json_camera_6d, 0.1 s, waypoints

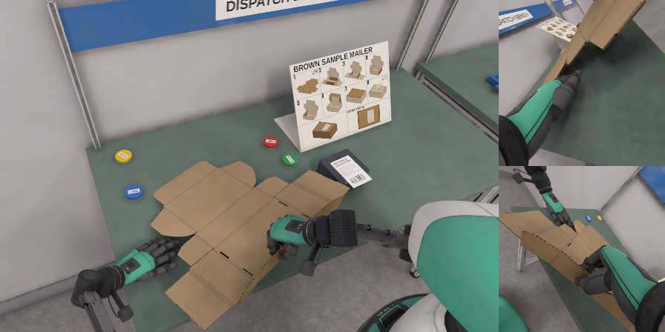R 70 208 903, -9 66 75, -81 -48 33, 0, tips 16 39 124, 22 52 125, 4 50 124, -12 48 121, -27 48 109. L -258 299 1033, 12 49 86, -64 70 -31, 28, tips 55 -104 75, 27 -141 100, 4 -153 102, -18 -145 97, -39 -120 88. Base. Camera 1834, 7 -67 -74
{"right": {"position": [0.070, 0.208, 0.903], "rotation": [-0.574, 0.579, -0.579, -0.814, -0.479, 0.328], "gripper": 0.000, "thumb": [0.016, 0.039, 0.124], "index": [0.022, 0.052, 0.125], "middle": [0.004, 0.050, 0.124], "ring": [-0.012, 0.048, 0.121], "little": [-0.027, 0.048, 0.109]}, "left": {"position": [-0.258, 0.299, 1.033], "rotation": [0.757, 0.520, -0.397, -0.644, 0.700, -0.311], "gripper": 0.028, "thumb": [0.055, -0.104, 0.075], "index": [0.027, -0.141, 0.100], "middle": [0.004, -0.153, 0.102], "ring": [-0.018, -0.145, 0.097], "little": [-0.039, -0.120, 0.088]}, "base": [0.000, 0.000, 0.000]}

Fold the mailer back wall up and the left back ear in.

{"right": {"position": [0.069, 0.208, 0.904], "rotation": [-0.584, 0.579, -0.569, -0.807, -0.489, 0.331], "gripper": 0.000, "thumb": [0.015, 0.065, 0.112], "index": [0.019, 0.035, 0.117], "middle": [0.004, 0.045, 0.122], "ring": [-0.011, 0.047, 0.120], "little": [-0.027, 0.048, 0.109]}, "left": {"position": [-0.244, 0.287, 1.044], "rotation": [0.757, 0.521, -0.395, -0.643, 0.700, -0.310], "gripper": 0.028, "thumb": [0.055, -0.103, 0.075], "index": [0.026, -0.144, 0.097], "middle": [0.004, -0.153, 0.101], "ring": [-0.018, -0.145, 0.097], "little": [-0.040, -0.122, 0.085]}, "base": [0.000, 0.000, 0.000]}
